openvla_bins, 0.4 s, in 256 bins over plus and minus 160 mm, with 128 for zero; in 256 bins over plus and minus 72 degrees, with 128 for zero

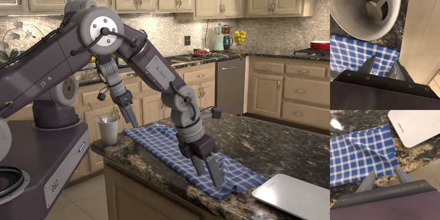R 123 184 878, 35 83 44, 50 23 -83, 64. L -144 53 1348, 32 85 43, -50 -23 83, 64. Camera 480, -3 -96 -28

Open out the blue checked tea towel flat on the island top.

133 141 129 126 127 132 148 129 142 129 117 124 145 147
